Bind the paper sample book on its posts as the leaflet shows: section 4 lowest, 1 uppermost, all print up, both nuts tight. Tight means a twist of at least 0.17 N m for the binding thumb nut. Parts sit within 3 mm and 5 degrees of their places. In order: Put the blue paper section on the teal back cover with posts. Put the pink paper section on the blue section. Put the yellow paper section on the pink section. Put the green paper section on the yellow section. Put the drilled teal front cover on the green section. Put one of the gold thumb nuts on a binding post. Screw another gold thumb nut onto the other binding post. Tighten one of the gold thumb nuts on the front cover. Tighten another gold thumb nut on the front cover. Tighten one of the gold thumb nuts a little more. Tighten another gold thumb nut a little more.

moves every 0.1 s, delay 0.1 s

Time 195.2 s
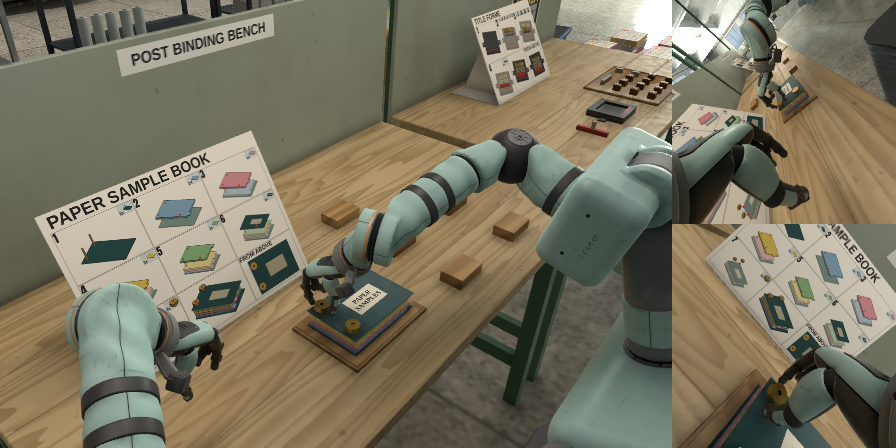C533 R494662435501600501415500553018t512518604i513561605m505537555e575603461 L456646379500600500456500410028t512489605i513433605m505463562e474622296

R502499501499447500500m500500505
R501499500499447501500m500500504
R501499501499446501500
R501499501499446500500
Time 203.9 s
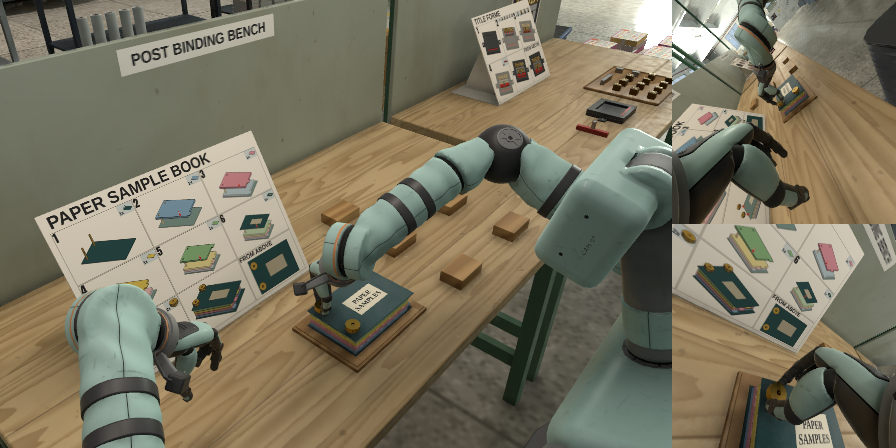C533 R495662435500600499477501597010t513524604i513555605m506537553e564595445 L456646379500600500456500410028t512489605i513433605m505463562e474622296

R502497499501527500500
hold
hold
hold
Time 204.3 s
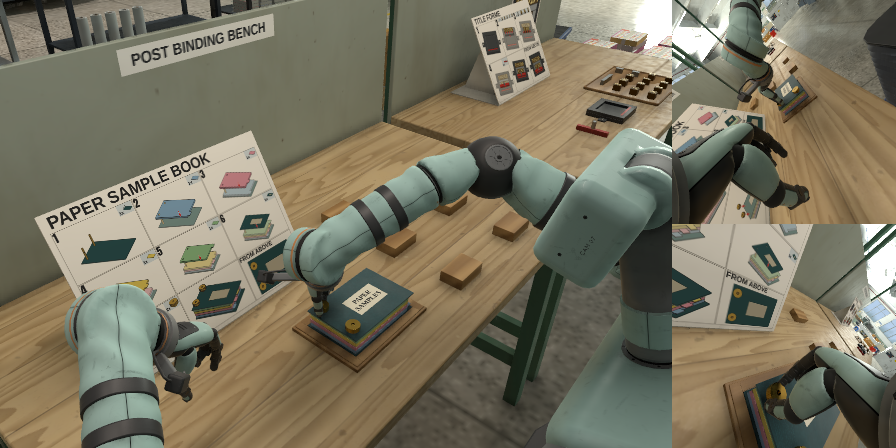C533 R494662435500600500520500598010t513524605i513555605m506538553e558594434 L456646379500600500456500410028t512489605i513433605m505463562e474622296

Rt501508498i501493498
R502498500500498500500t500503499i500497499
R502498500500492500500t500499500i500501500
R502498500500484500500t500499500i500501500
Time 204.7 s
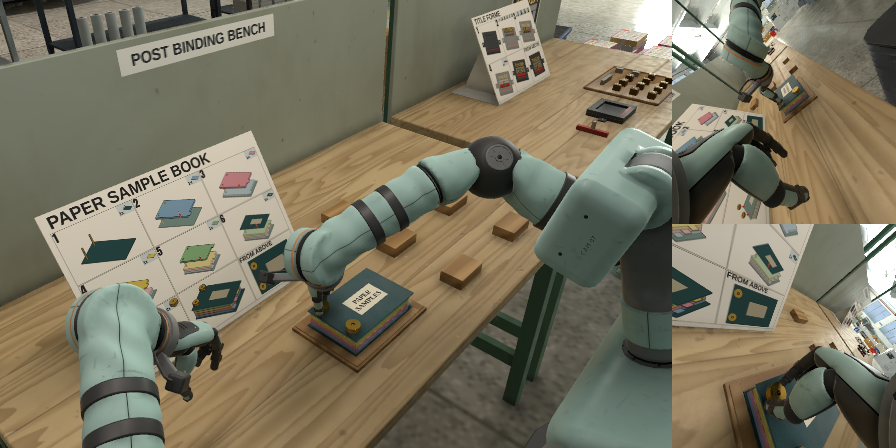C533 R495662435500600500518500598011t513523605i512555605m506538553e558594434 L456646379500600500456500410028t512489605i513433605m505463562e474622296

R502498500500468500500t500498500i500501500
R501498501500453500500t500497500i500502500
R501499500499447500500t499496500i500503500
R501499500499447500500m500500502
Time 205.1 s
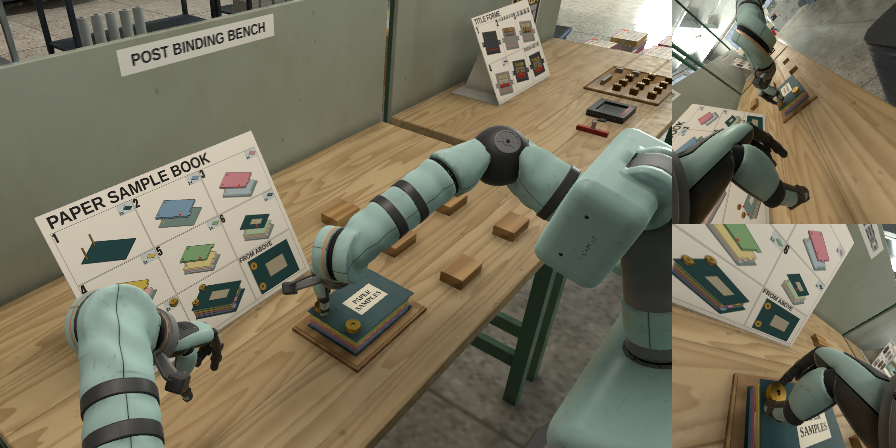C533 R495662435500600500471500596014t513521605i512558605m506538553e565595446 L456645379500600501456500410028t512489605i513433605m505463562e474622296

R501498500500447500500m500500505
R502499500500446501500m500498506
R502499500499446501500m500499506
R502499501499446500500m500500505
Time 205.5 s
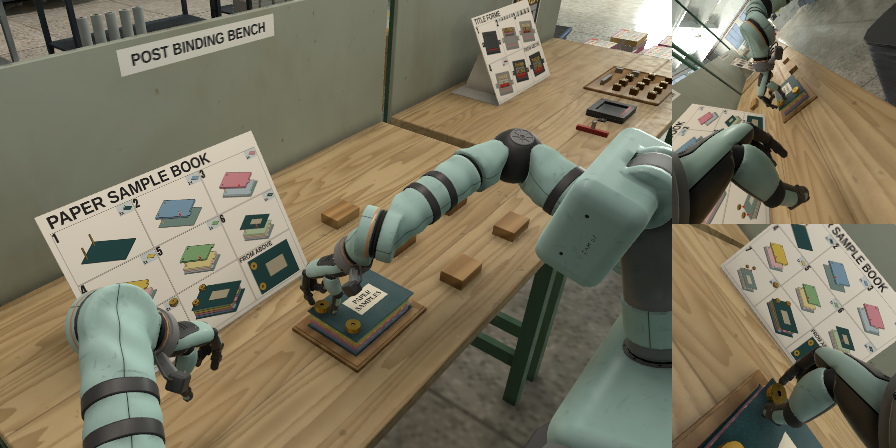C533 R494662435501600501415500553018t513518605i512560605m506537556e578605465 L456646379500600500456500410028t512489605i513433605m505463562e474622296

R501499501499446500500i500501500
R501499500499447500500
R501499500499446500500
R501499500498446500500
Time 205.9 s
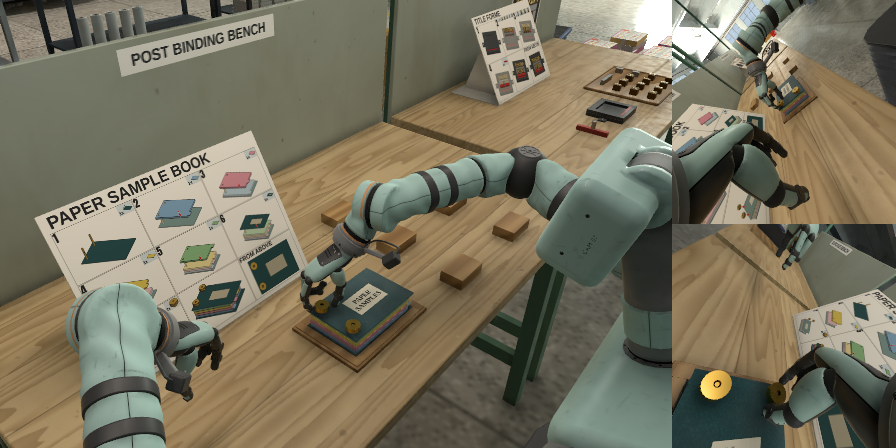C533 R495662435501600502407501464019t513518605i512561605m506537562e584617471 L456645379500600500456500410028t512489605i513433605m505463562e474622296

R501499500498446499500
R501499498499449499500
R501498497499463500500
R502498498499479500500
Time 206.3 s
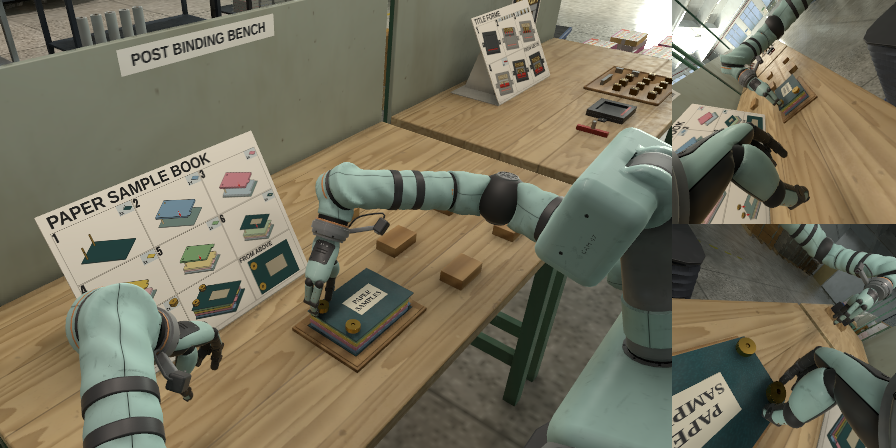C533 R495662435500600501462501407019t513518605i512562605m506537562e573626463 L456646379500600500456500410028t512489605i513433605m505463562e474622296

R503498500500491500500
hold
R502499499
hold
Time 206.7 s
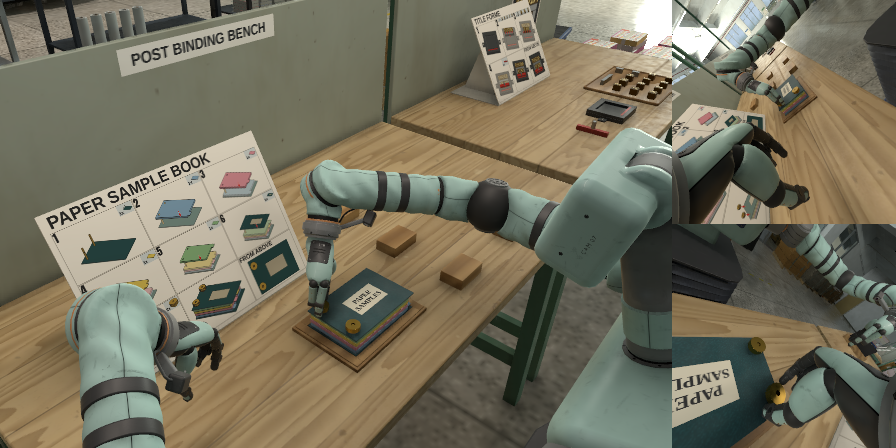C533 R495662435499600500481500402019t513518605i512562605m506537562e569626460 L456645379500600500456500410028t512489605i513433605m505463562e474622296

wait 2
R502498500
hold
Rt500504500i500497500
Rt500506500i500495500
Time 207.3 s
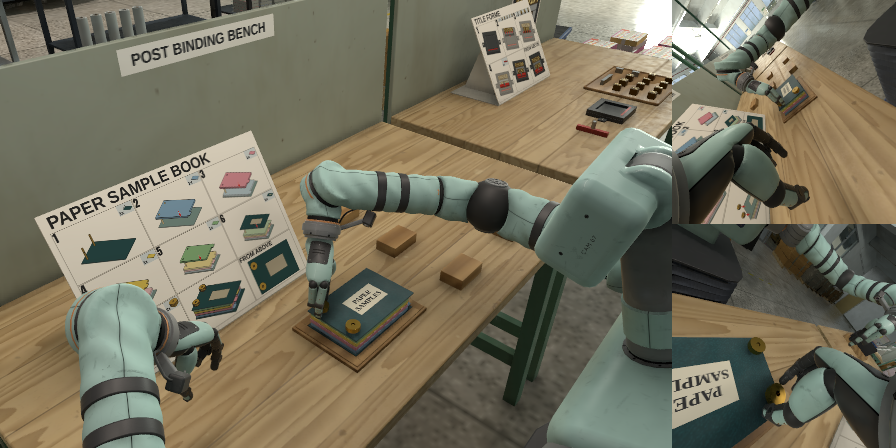C533 R495662435500600500481500402019t513518605i512562605m506537562e569626459 L456646379500600500456500410028t512489605i513433605m505463562e474622296

R502499500500501500500
R502499500500503500500t500505500i500495500
R502498500500506500500t500500499i501495500
R502498500500512500500t500499500i501495500
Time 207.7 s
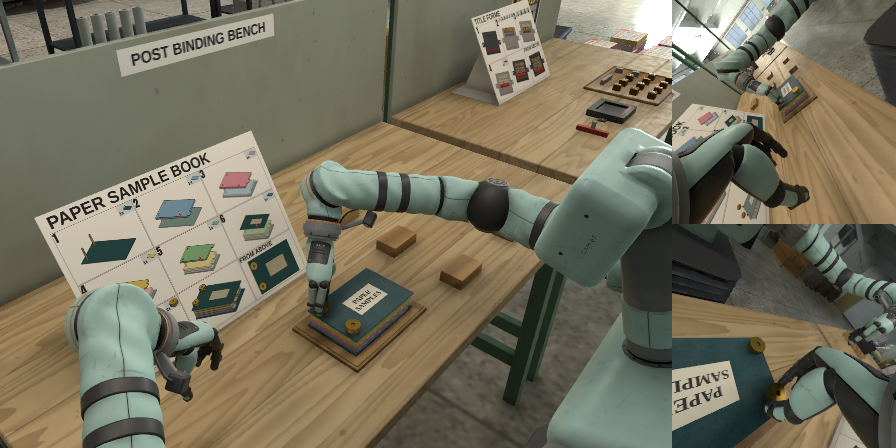C533 R495662435500600500478500402012t513522605i512557605m506537562e569626460 L456646379500600500456500410028t512489605i513433605m505463562e474622296

R502499500500520500500t500504499i500498499
R502499500500532500500t501509498i501494498m500500499e521496518
R502498501500542500500t501513497i501491497m500500497
R502498501500546501500i501490497
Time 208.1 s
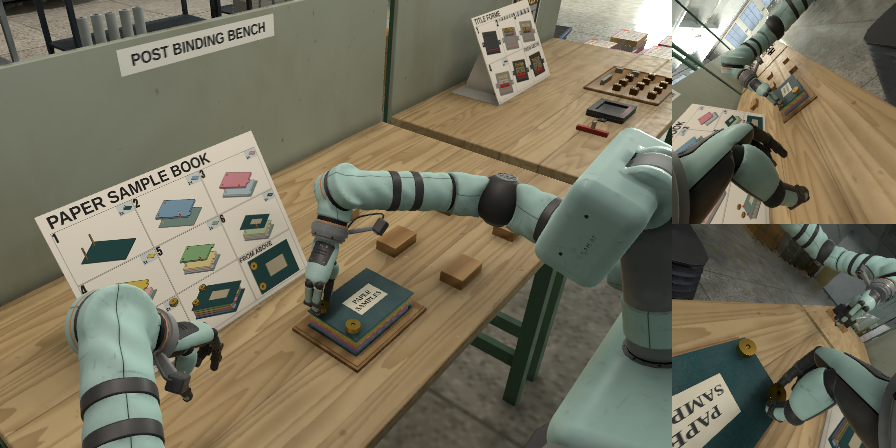C533 R495662435501600501455501410011t512522605i513555605m506537562e576625466 L456646379500600500456500410028t512489605i513433605m505463562e474622296

R501498500499548501500i501489497m500500497
R501498500499548501500m500500497
R501498500500547501500
R502498500500547501500m500500497
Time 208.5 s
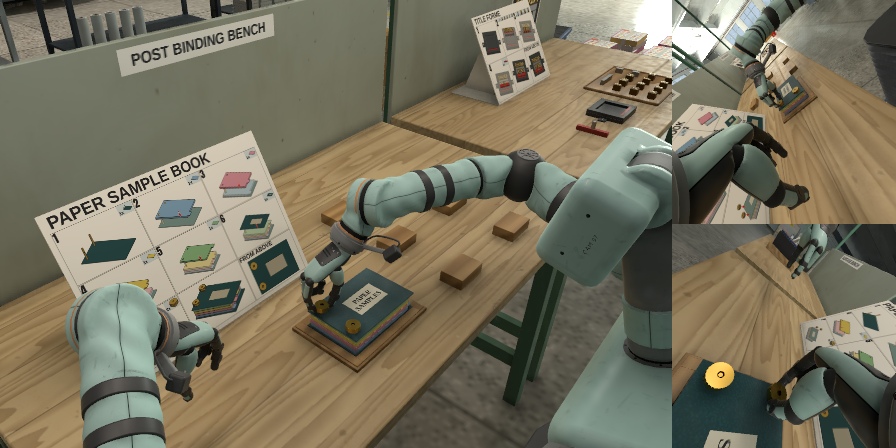C533 R495662435501600500405501470009t512524604i513555605m506537558e584616471 L456645379500600500456500410028t512489605i513433605m505463562e474622296

R502498500500548501500
R501498500500548500500
R501498500500548500500t503510497m500500498
R502498500501548500500e471478466
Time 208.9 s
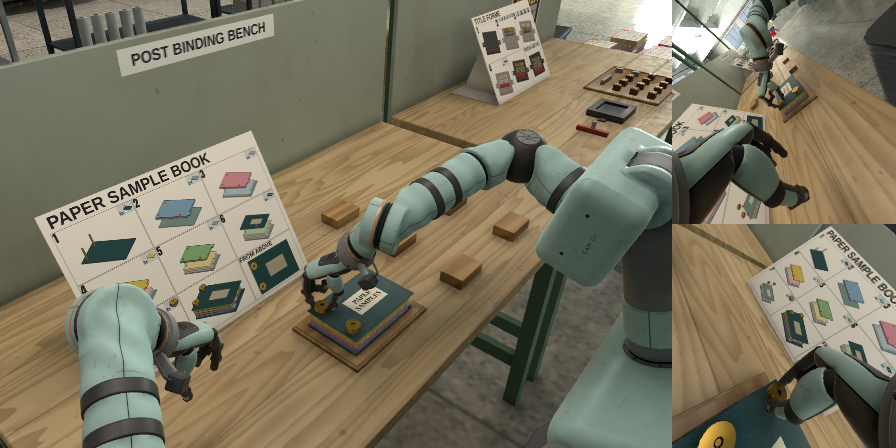C533 R495662435500600499409501541009t512524604i513555605m506537555e579604465 L456646379500600500456500410028t512489605i513433605m505463562e474622296

R502498500501548500500
R502498500501548499500t501511497m500501499
R502498500501548499500
R502498500501548499500
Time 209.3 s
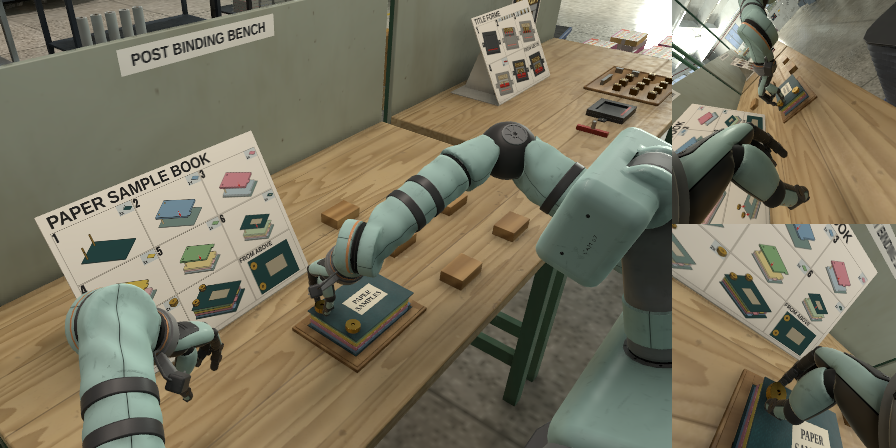C533 R495662435500600499459501591010t513524604i513555605m506537554e567595450 L456646379500600500456500410028t512489605i513433605m505463562e474622296

R502497500501544500500
R502497500501527500500
R502498500500509500500
hold
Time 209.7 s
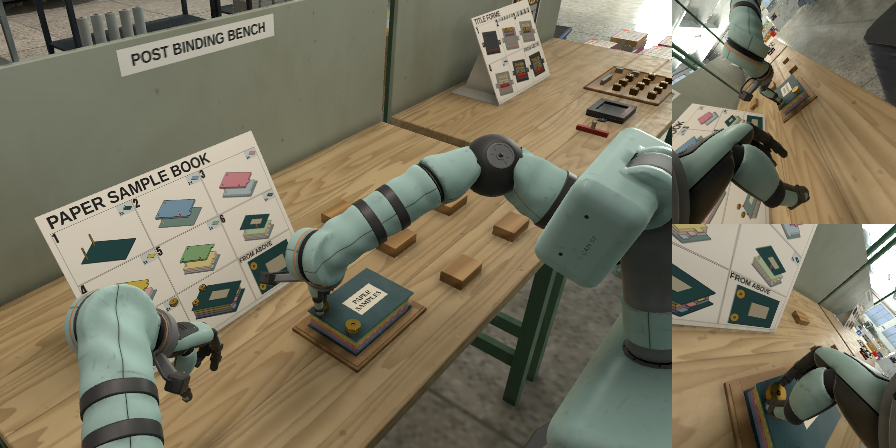C533 R495662435500600500519500598010t513524604i513554605m506538553e558594434 L456646379500600500456500410028t512489605i513433605m505463562e474622296

hold
R502498500500499500500t500509498i501492498
R502498500500497500500t500503499i500497499
R502498500500492500500t500499500i500501500
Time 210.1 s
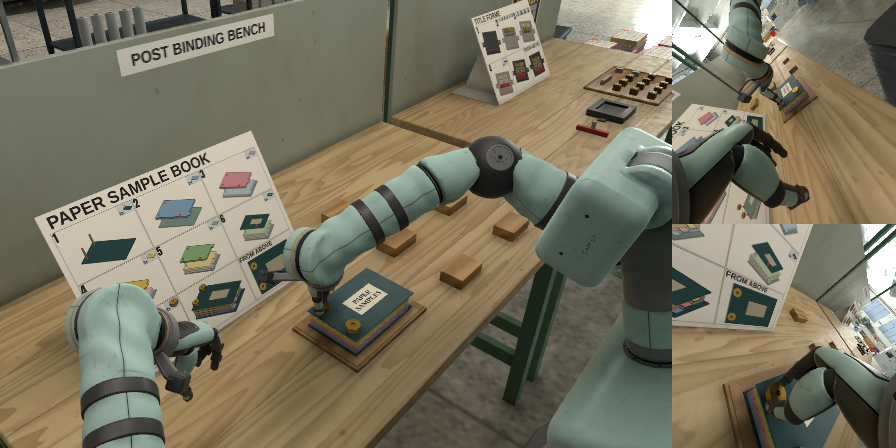C533 R495662435500600500520500598010t513523604i513554605m506538553e558594434 L456646379500600500456500410028t512489605i513433605m505463562e474622296

R502498500500484500500t500499500i500501500
R502498500500468500500t500498500i500502500
R501498500500453500500t500498500i500502500
R501498500499447500500t499496500i500504500
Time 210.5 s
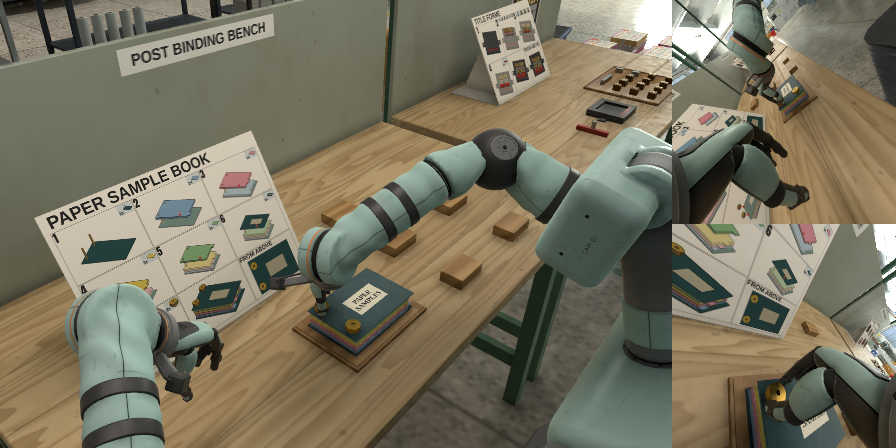C533 R495662435500600500500500600013t513522604i512556605m506538553e562593440 L456646379500600500456500410028t512489605i513433605m505463562e474622296

R502499500499446501500
R501499500499446501500t500498500m500499502
R501498500500446500500t500499500m500499505
R502499500500446501500m500498506
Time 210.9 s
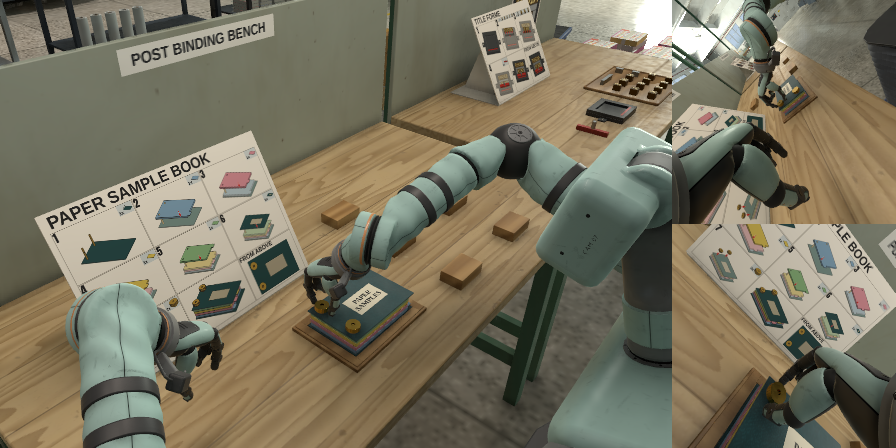C533 R495662435501600500421501561018t512518604i512560605m506538553e575601460 L456646379500600500456500410028t512489605i513433605m505463562e474622296

R502499500499446501500m499499506
R501499501499446500500m499500504
R501499501499446500500m500501503
R501498501499446500500
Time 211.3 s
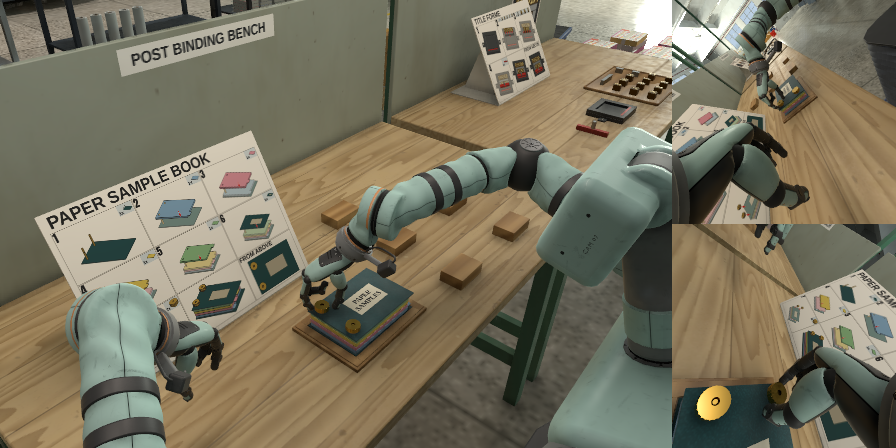C533 R495662435501600501400501493018t512518604i512561605m505536560e584613470 L456645379500600500456500410028t512489605i513433605m505463562e474622296

R501498500498446500500m500500501
R501499499498446500500
R501499498499449500500
R501498498499463500500
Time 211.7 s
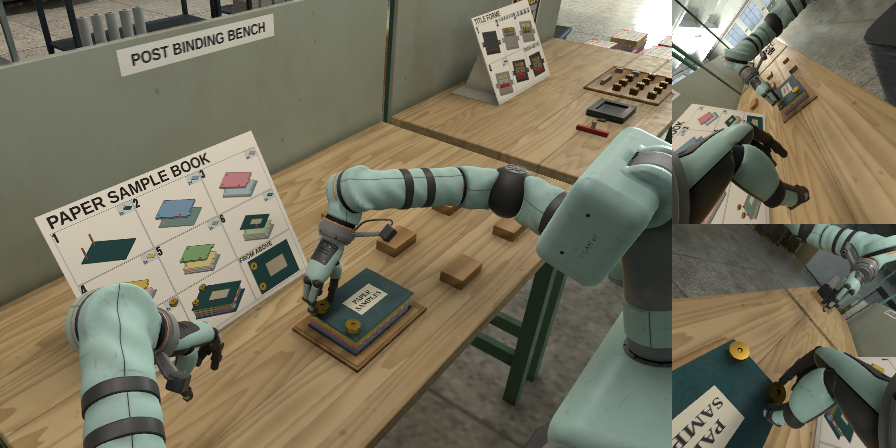C533 R495662435500600501446501416018t512518604i512561605m505536562e577625467 L456646379500600500456500410028t512489605i513433605m505463562e474622296

R502498498499479500500
R502499499500491500500
hold
R502498500
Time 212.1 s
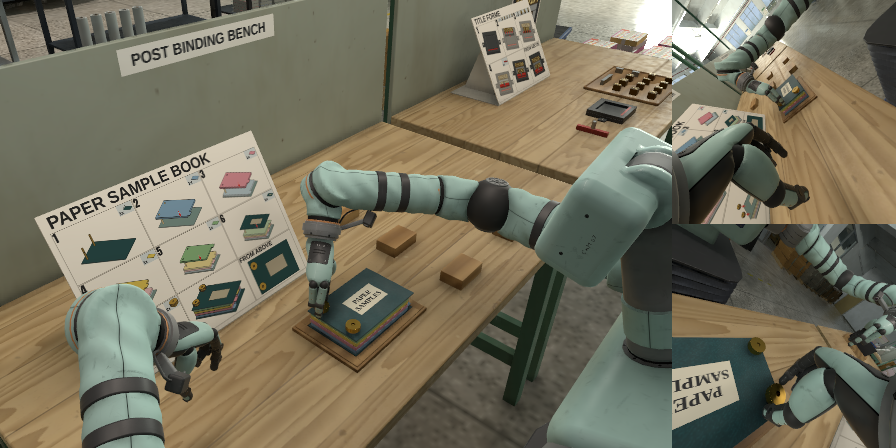C533 R495662435499600500481499402018t512518604i512561605m505536562e569626459 L456646379500600500456500410028t512489605i513433605m505463562e474622296

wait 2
R502499500t500503500i500497500
R502499500500501500500t500505500i500495500
R502499500500503500500t500505500i500495500
R502499500500506500500t500505500i500494500
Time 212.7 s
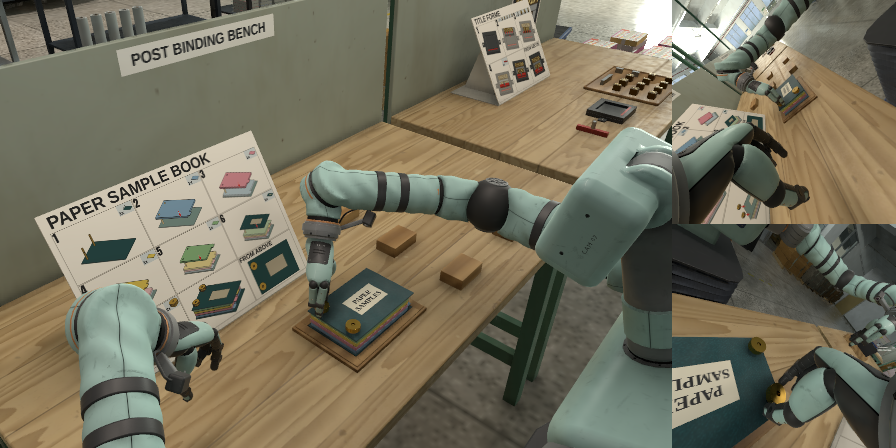C533 R495662435500600500481500402015t513520604i513559605m505536562e569626459 L456646379500600500456500410028t512489605i513433605m505463562e474622296

R502498500500512500500t500499500i500494500
R502498500500520500500t501500500i500498500
R502499500500532500500t501505499i501495499
R502499501500542500500t501510497i501492497m500500498
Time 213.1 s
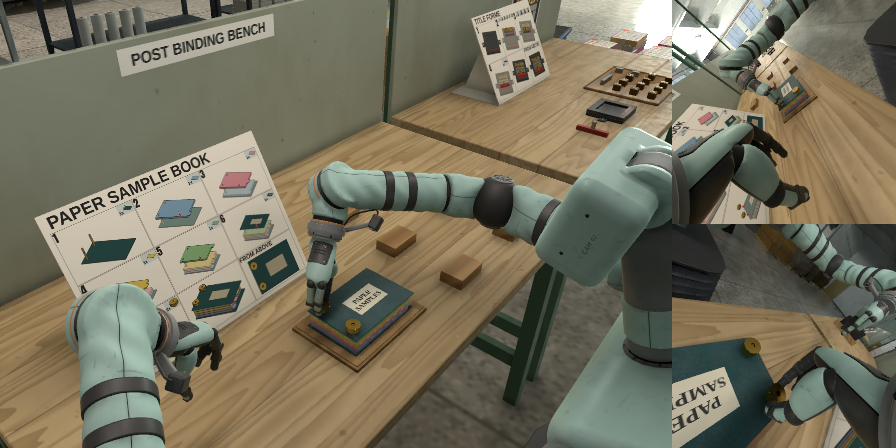C533 R495662435500600500462500407012t512521605i512555606m505536562e573626463 L456646379500600500456500410028t512489605i513433605m505463562e474622296

R502499501500547501500t502513497i502489497m500500497
R501498501500548501500t502511497i502489496
R501498500499547501500m500500497
R502498500499548501500
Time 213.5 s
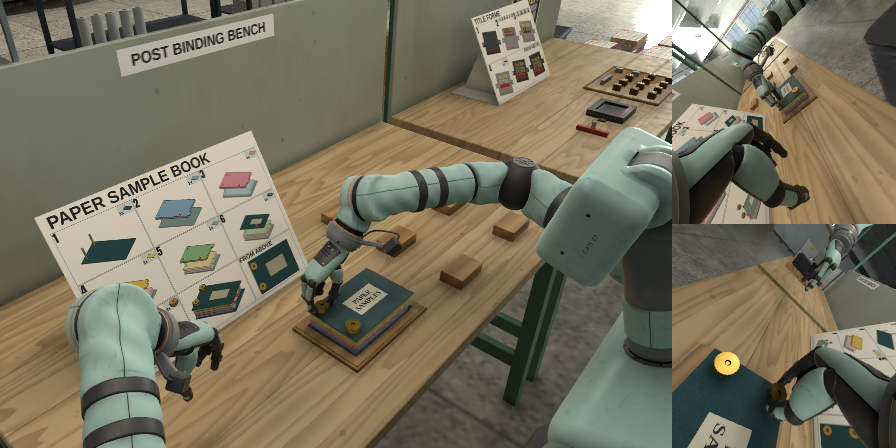C533 R495662435501600501412501452010t512524604i513555606m505536560e583620471 L456645379500600500456500410028t512489605i513433605m505463562e474622296

R502498500500548500500m500500497
R502498500500548500500
R502498500501548501500
R501498500501548500500t502509498m500500498
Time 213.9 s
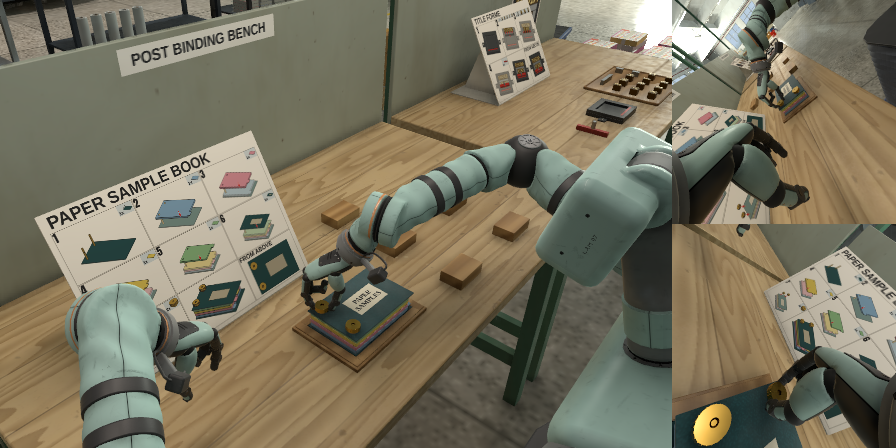C533 R495662435501600499403501523009t512524604i514555605m505536556e582608468 L456646379500600500456500410028t512489605i513433605m505463562e474622296

R501498500501548500500
R502497500501548500500
R502498500501548500500m500501498e471480457
R502498500501548499500
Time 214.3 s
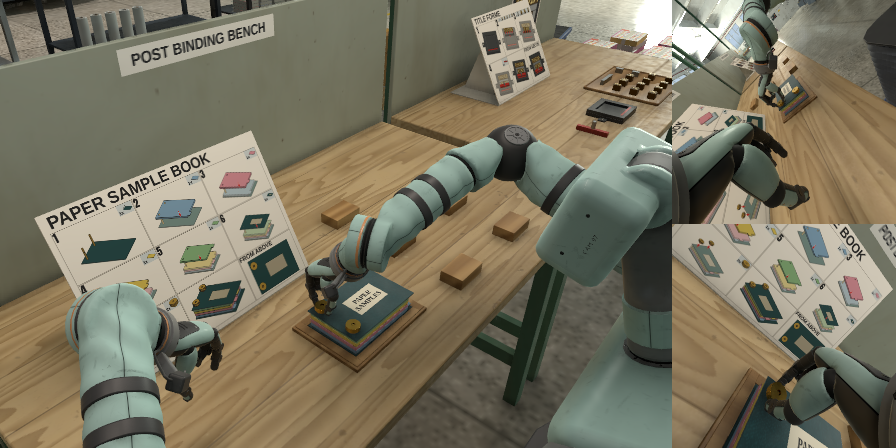C533 R495662435500600499443501582010t513523604i514555605m505536555e570598455 L456646379500600500456500410028t512489605i513433605m505463562e474622296

R502497500501549499500
R502497500501545500500
R502497500501527500500
R502497500501509500500
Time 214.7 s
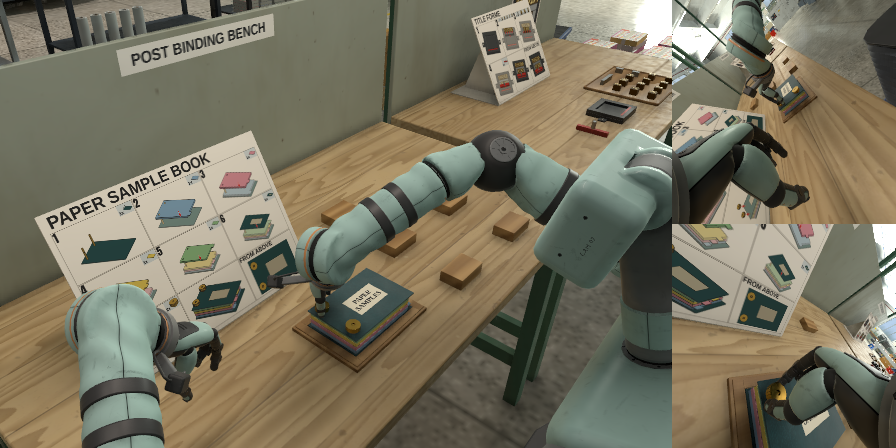C533 R495662435500600499512501599010t513523604i514554605m505537553e559594436 L456646379500600500456500410028t512489605i513433605m505463562e474622296

hold
hold
R502498500500499500500t500508498i500493498
R502498500500497500500t500503499i500497499
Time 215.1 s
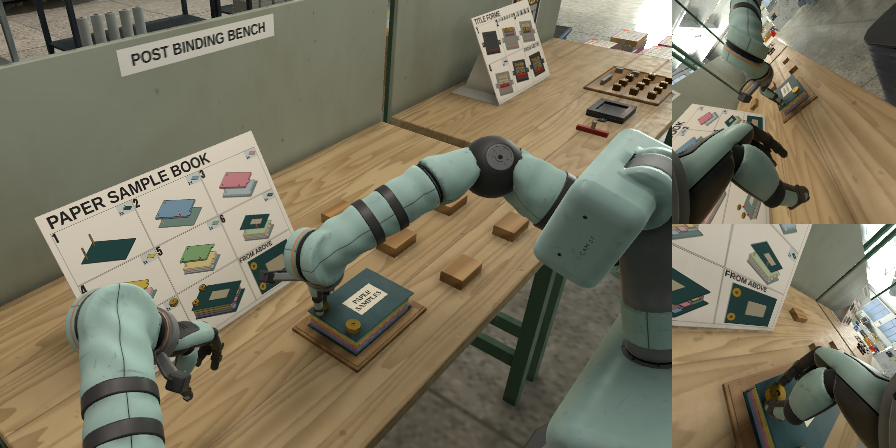C533 R495662435500600500520500598010t513523604i514554605m505537553e558594434 L456646379500600500456500410028t512489605i513433605m505463562e474622296

R502498500500492500500t500499500i500501500
R502498500500484500500t500499500
R502498500500468500500t500498500i501502500
R501499500500453500500t500497500i501502500
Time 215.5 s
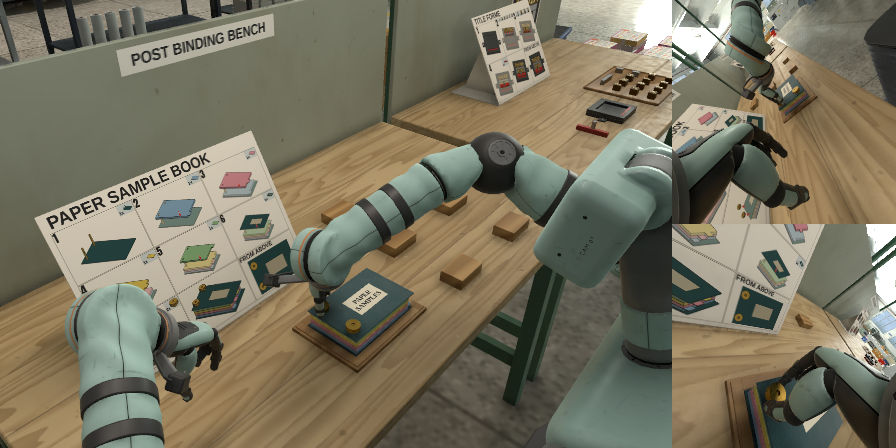C533 R495662435500600500506500600013t514521604i513556605m505537553e560593437 L456646379500600500456500410028t512489605i513433605m505463562e474622296

R501499500500447500500t500496500i500503500
R501498500499447500500
R501498500499447500500m500500502
R502499500499446501500i499501500m500500505
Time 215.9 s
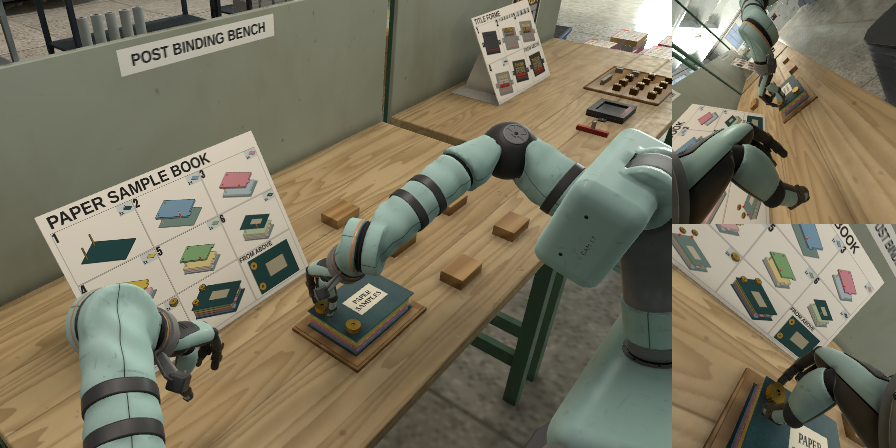C533 R495662435501600500435500576017t513518604i514559605m505537553e571598456 L456646379500600500456500410028t512489605i513433605m505463562e474622296

R502499500499446501500t499500500i499502500
R502499501499446500500m500500505
R501499501499446500500m500500504
R500499500499446501500m500499504
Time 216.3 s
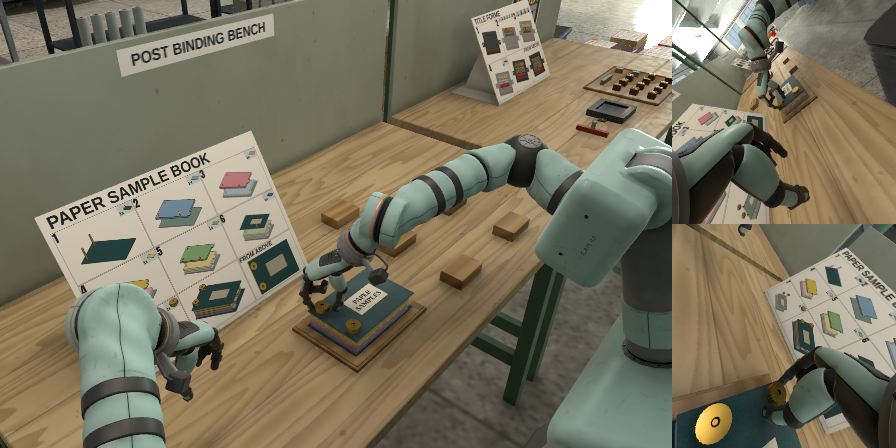C533 R495662435501600501400501504019t513517604i513561605m505537558e583610469 L456645379500600500456500410028t512489605i513433605m505463562e474622296

R501499500499446500500m500500502
R501499500499446500500m500500501
R501499499498446500500m500500501
R501499499498449499500
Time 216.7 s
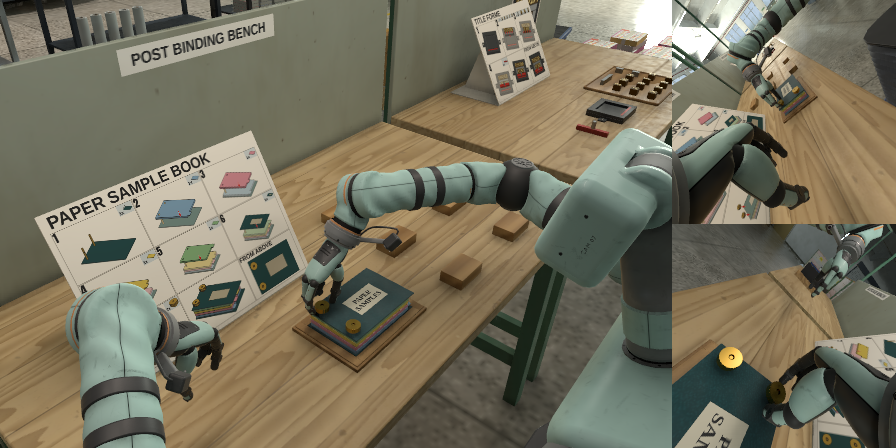C533 R495662435500600502430501429019t513518604i513561605m505537562e580623469 L456646379500600500456500410028t512489605i513433605m505463562e474622296

R502499498499463500500
R502499498500479500500
R502498499500491499500
hold
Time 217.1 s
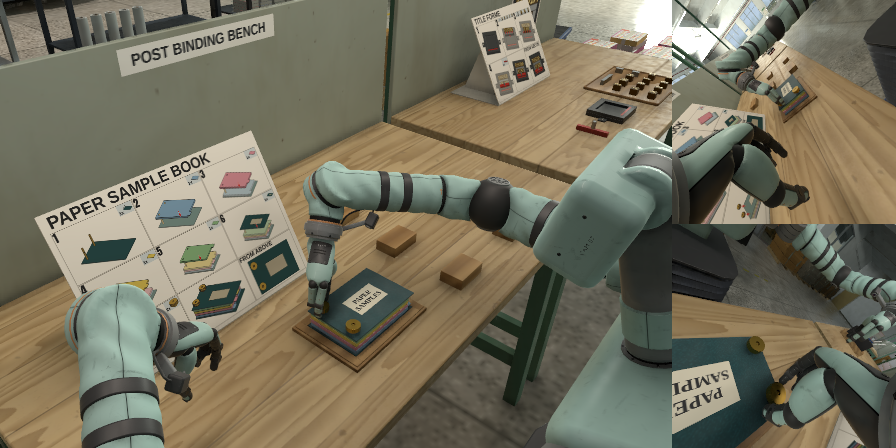C533 R495662435499600500479500402019t513518604i513561605m505536562e570626460 L456646379500600500456500410028t512489605i513433605m505463562e474622296

R502499500500500500500
R502499500
hold
hold
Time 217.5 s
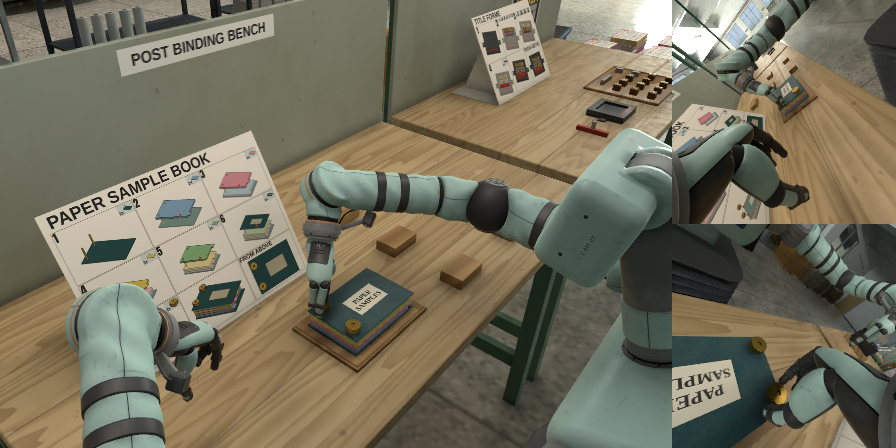C533 R495662435500600500481500402019t513518604i513561605m505536562e569626460 L456646379500600500456500410028t512489605i513433605m505463562e474622296

Rt500505500i500496500
R502499499500501500500
R502499499500503500500t500505500i500496500
R502499500500506500500t500504500i500496500
R502499500500512500500t500499500i500496500
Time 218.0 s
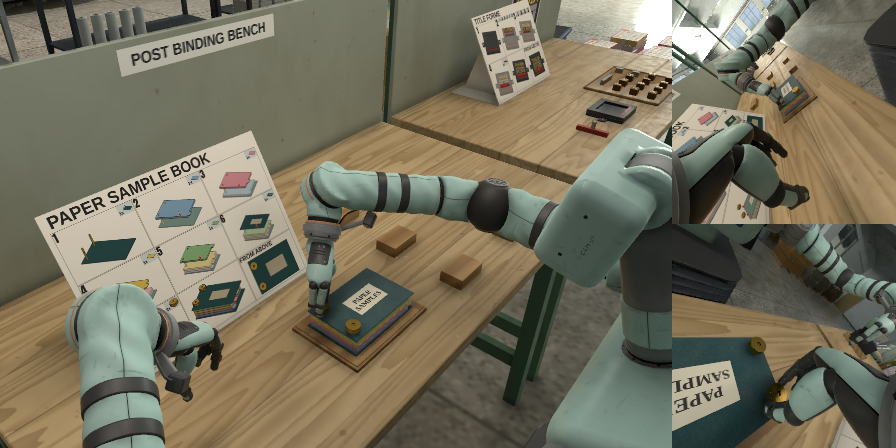C533 R495662435500600500479500402013t512521605i513558605m505536562e569626460 L456646379500600500456500410028t512489605i513433605m505463562e474622296

R502499499500520500500i500496500
R502499500500532500500t501504499i500498499
R501498501500542501500t502510498i501495498m500500498
R501498501500546501500t501513497i501490497m500500497
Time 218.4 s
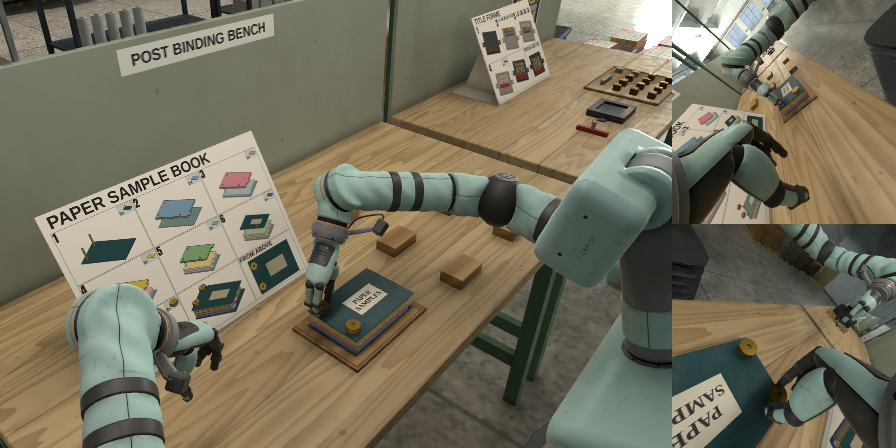C533 R495662434501600501449501414013t512521605i513555605m505537562e576626466 L456646379500600500456500410028t512489605i513433605m505463562e474622296

R502498500500548501500t501510498
R502498500499548501500m500500497
R501498500499547501500
R501498500500547500500m500500497
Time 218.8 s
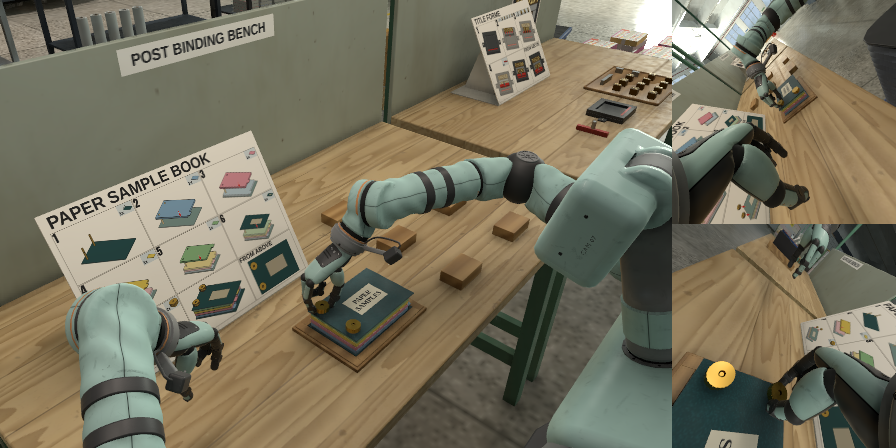C533 R495662435500600500405500470009t511524604i513555605m506537559e584617471 L456645379500600500456500410028t512489605i513433605m505463562e474622296

R502498500500548500500
R502498500501548500500
R502498500501548500500m500500498
R502498501501548500500
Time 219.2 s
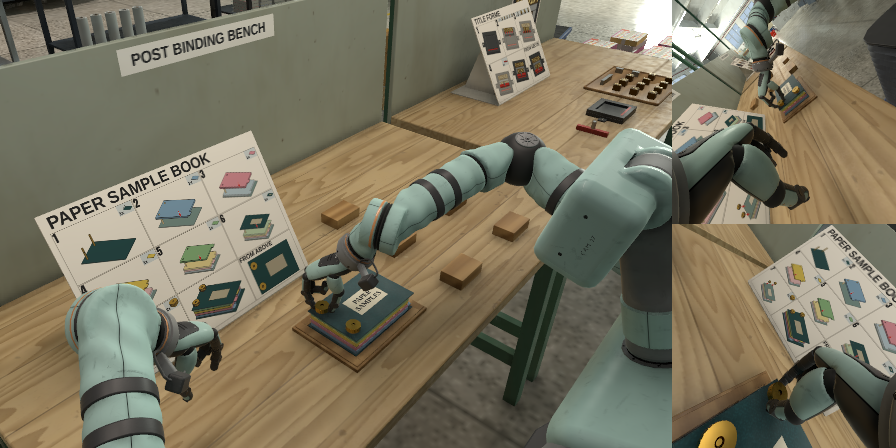C533 R495663435500600499409501541009t511524604i513555605m506537556e579606465 L456646379500600500456500410028t512489605i513433605m505463562e474622296

R502497501501548500500
R502498500501548500500i502490497m500501498
R502498500501548499500
R502497500501548499500
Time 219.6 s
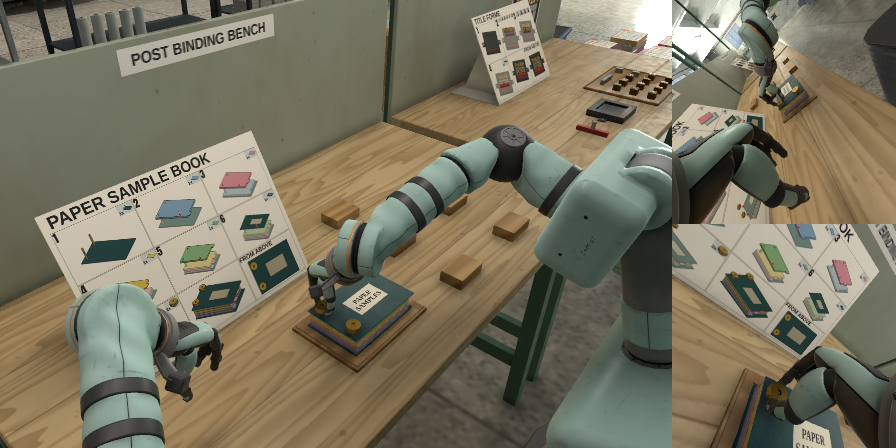C533 R495663435499600499459501591010t512524604i513555605m506537554e567597451 L456646379500600500456500410028t512489605i513433605m505463562e474622296

R502497500501545499500
R501497499501527500500
R501497499501508500500
Rt502508498i500493498
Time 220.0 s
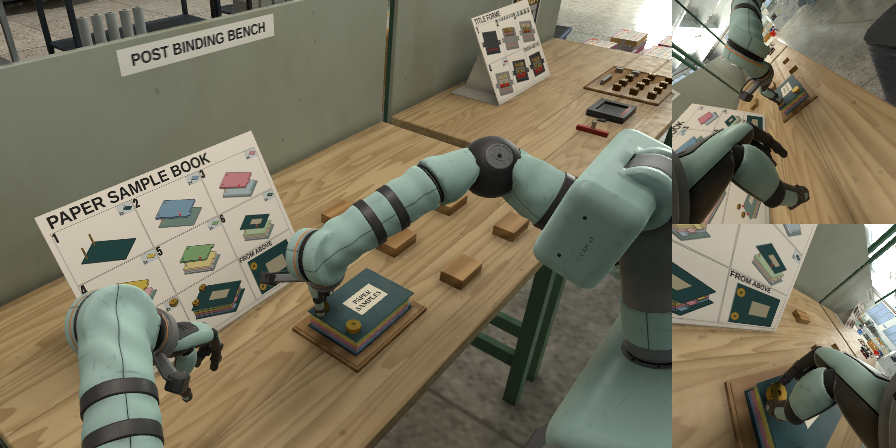C533 R495662435500600500519500598010t511523604i514554605m506538553e558595435 L456646379500600500456500410028t512489605i513433605m505463562e474622296

Rt502505499i500496499
R502498500t502503500i500498500
Rt500501500i500499500
R502498500500498500500t499500500i501500500
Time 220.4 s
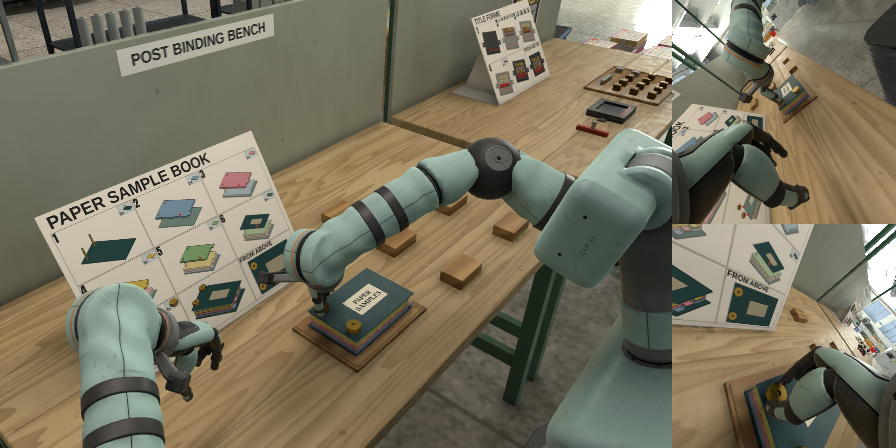C533 R495662435500600500519500598011t512523605i513555605m506538553e558595434 L456646379500600500456500410028t512489605i513433605m505463562e474622296

R502498500500492500500t499499500i501500500
R502498501500484500500t500498500i501501500
R502499501500468500500t500497500i500502500
R501499500500454500500t500497500i500503500
